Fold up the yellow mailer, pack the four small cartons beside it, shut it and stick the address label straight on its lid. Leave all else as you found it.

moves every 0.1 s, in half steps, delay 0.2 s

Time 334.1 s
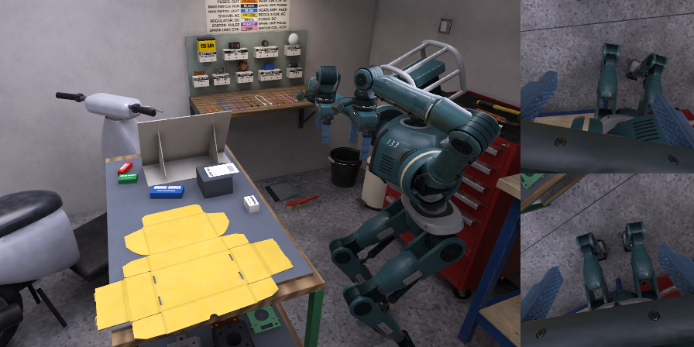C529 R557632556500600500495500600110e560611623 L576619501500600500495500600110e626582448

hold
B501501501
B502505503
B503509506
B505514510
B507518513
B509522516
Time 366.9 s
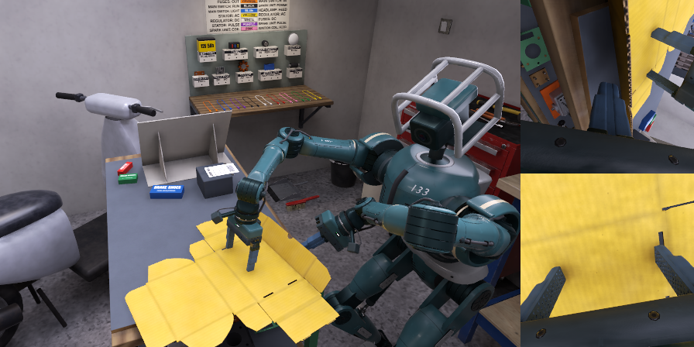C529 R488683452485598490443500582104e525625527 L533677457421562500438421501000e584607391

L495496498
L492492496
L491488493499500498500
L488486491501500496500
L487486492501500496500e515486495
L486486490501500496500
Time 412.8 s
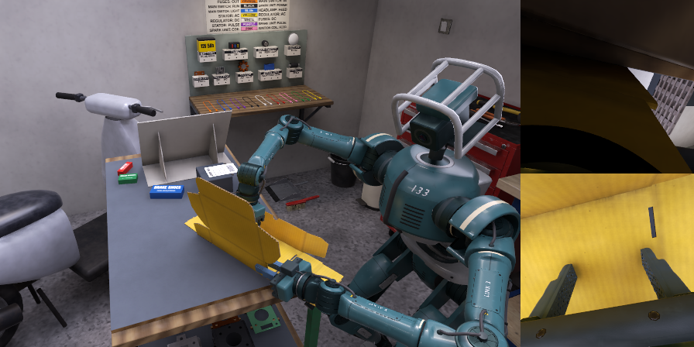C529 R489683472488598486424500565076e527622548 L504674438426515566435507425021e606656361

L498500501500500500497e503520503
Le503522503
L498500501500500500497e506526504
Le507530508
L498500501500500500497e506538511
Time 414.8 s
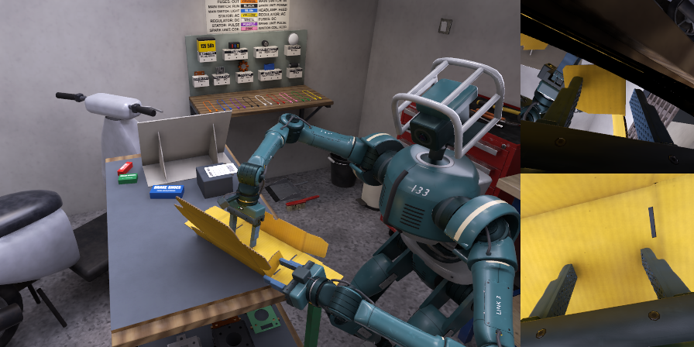C529 R489683472488598486424500565076e527621548 L515673431430523567436521426056e620668359

L547462513473500495500
L548464515472500493500
L549468516469500492500
L549476525471500491500
L548484532473498489500
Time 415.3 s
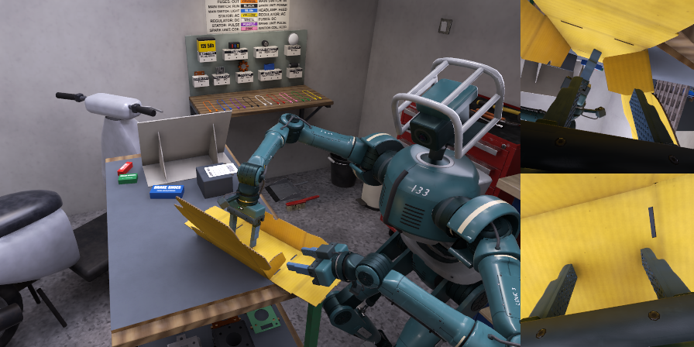C529 R489683472488598486424500565076e527621548 L530663435431544557437503422056e623654355

L547488541474498488500
L542488546475500490500
L539492550475500490500
L537494550477500489500
L535496551477500489500e427452539
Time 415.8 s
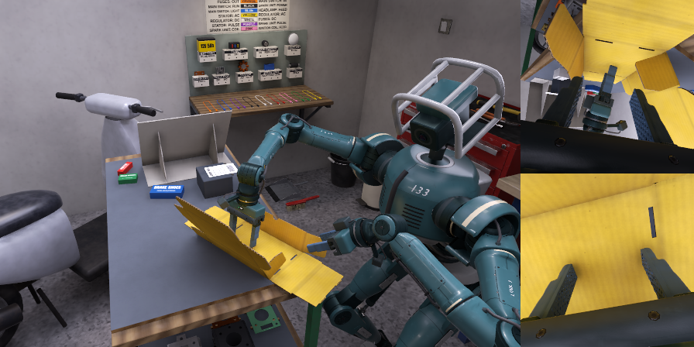C529 R489683472488598486424500565076e527621548 L542659446435563543438489422056e611645358

L536498553476500487500
L537504555477498489500
L534512554480498492500
L529522551485500493500
L527532550489500493500
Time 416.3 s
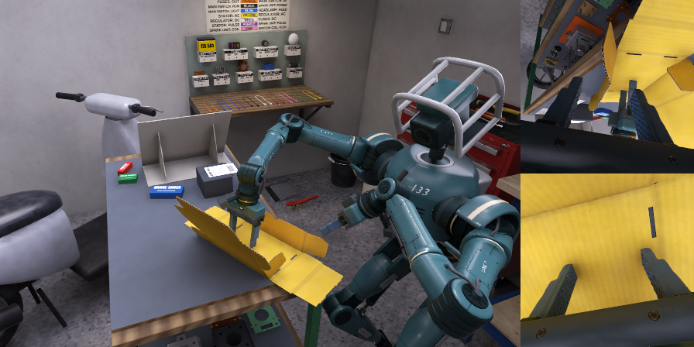C529 R489683472488598486424500565076e527621548 L553659460441576527438479425056e590632372

L523542545490500495500e455488557
L518552538489500493500
L507558521492500495500
L497562503495500498500
L493554492
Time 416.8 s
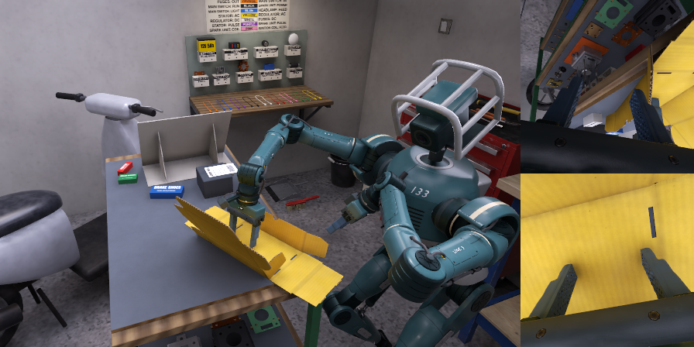C529 R489683472488598486424500565076e527621548 L558672471445581519437474427056e578631386

L490538489
L489520487
L487504488
L484498485
L482494481
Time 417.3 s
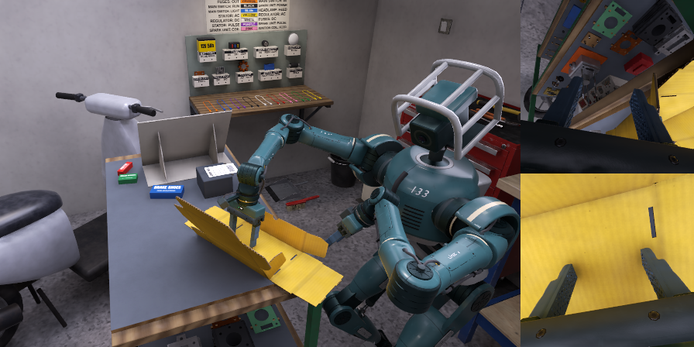C529 R489683472488598486424500565076e527621548 L556680468445582518437474427056e580637383

L484492478501500497500
L484492478503500497500
L484492478505500496500
L482494479505500496500
L478494480505500496500e522496477
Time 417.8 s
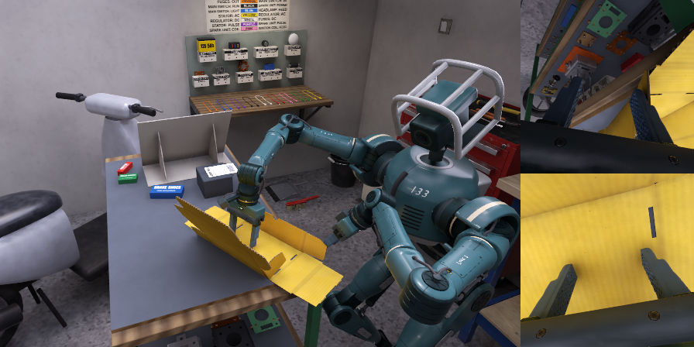C529 R489683472488598486424500565076e527621548 L552678462447582520436477427056e585637376

L477494483505500496500
L475494484503500497500
L474496486502500495500
L473494489505500496500
L471496491505500496500
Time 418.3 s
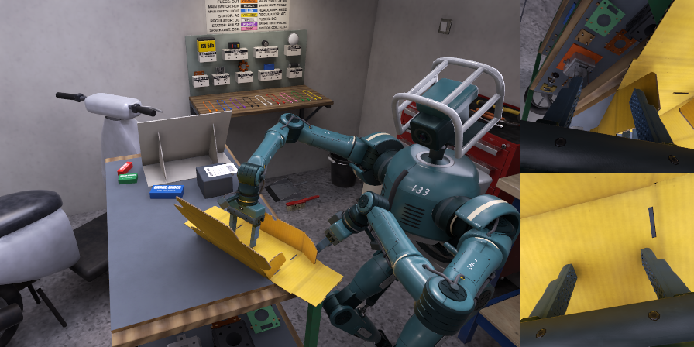C529 R489683472488598486424500565076e527621548 L546676458450584523435482426056e590637372

L471496491503500497500
L471496496503500497500
L471498502503498497500
L471500508
L473500514
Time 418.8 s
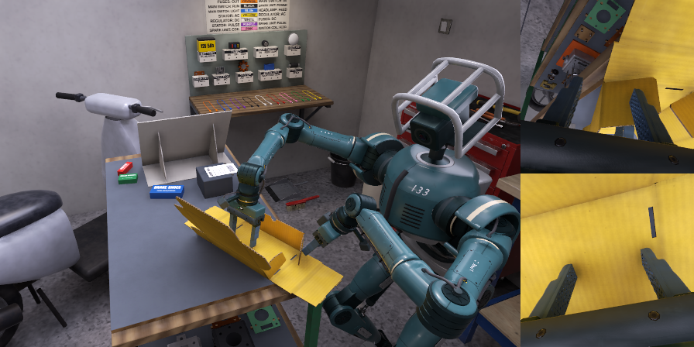C529 R489683472488598486424500565076e527621548 L538675456453584527435488425056e590638372

L477500519
L478500521
L476502522
L476502522
L478502521
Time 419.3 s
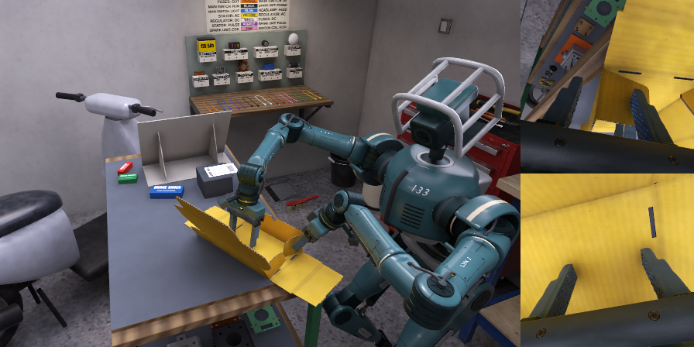C529 R489683472488598486424500565076e527621548 L532675461453584526435487425056e584638377

L483502517
L488502513502502499497
L490502508504502499497
L494502500505500496497
L494500496505500496500
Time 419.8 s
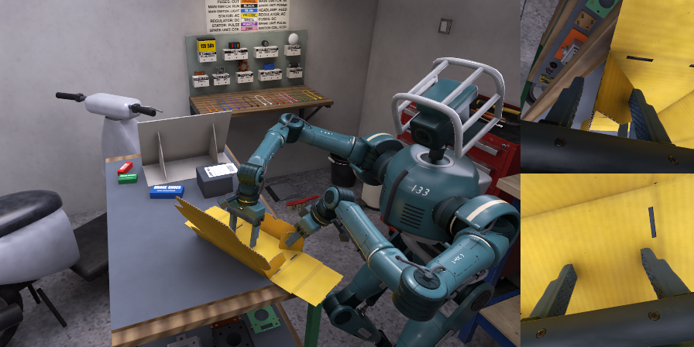C529 R489683472488598486424500565076e527621548 L528675465454584528434489425053e581639381

L496500495505500496497
L497502497507500495500
L495504498506500494497
hold
L497502499502500499497
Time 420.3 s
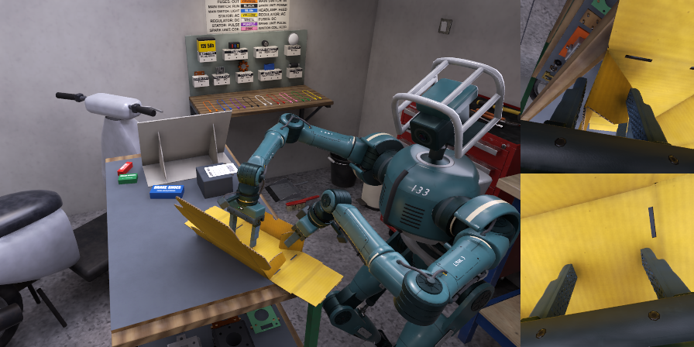C529 R489683472488598486424500565076e527621548 L527675464458585532434496425044e582640379

hold
L498500501500500500497
L498500501
L498500501500500500497
hold
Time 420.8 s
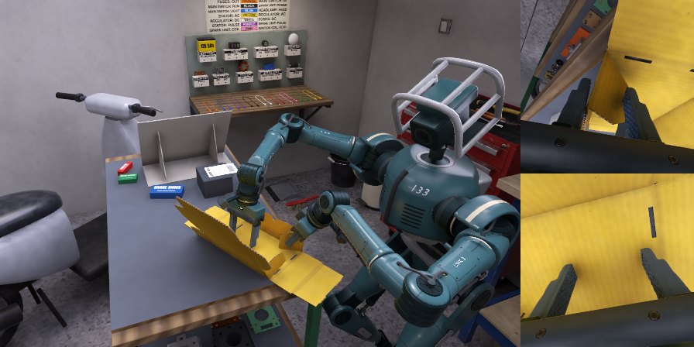C529 R489683472488598486424500565076e527621548 L527675464458585533434496425039e583641379

L497502499500500500497
hold
L498502501499500498497
hold
L498500501500500500497
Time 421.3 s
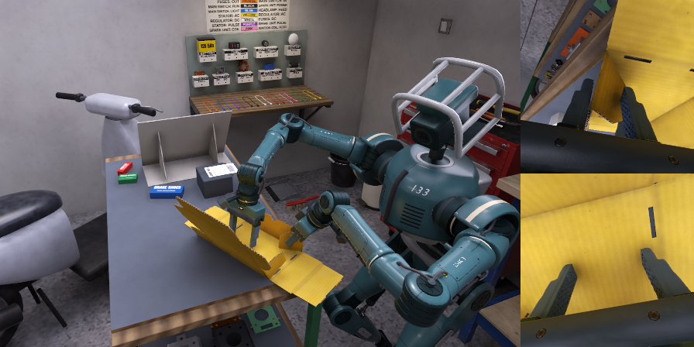C529 R489683472488598486424500565076e527621548 L527675464458585532434496425030e582640379

L498500501500500500526
hold
hold
hold
hold
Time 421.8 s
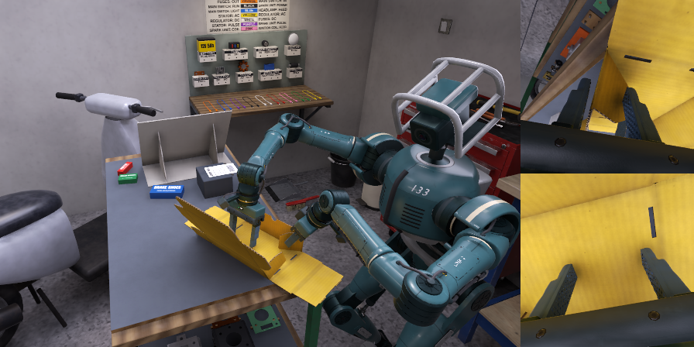C529 R489683472488598486424500565076e527621548 L527675464458585532434496425048e582640379

hold
L500502500
L511502494
L529500485
L543496467501502502500
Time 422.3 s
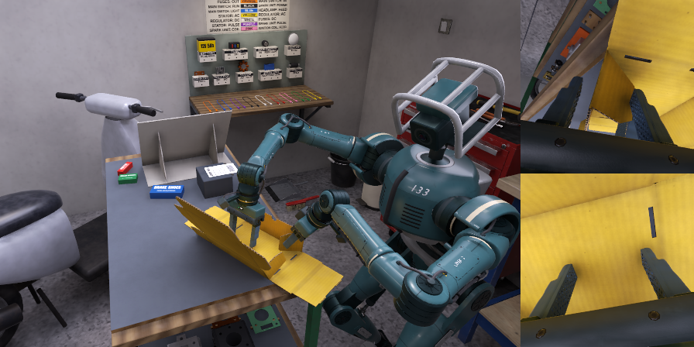C529 R489683472488598486424500565076e527621548 L528675463458585532434496425056e583640379

L552494449499506504500
L554494438498510511500
L552494439498514518460e587504434
L540496445497520522460
L524498455498524524460
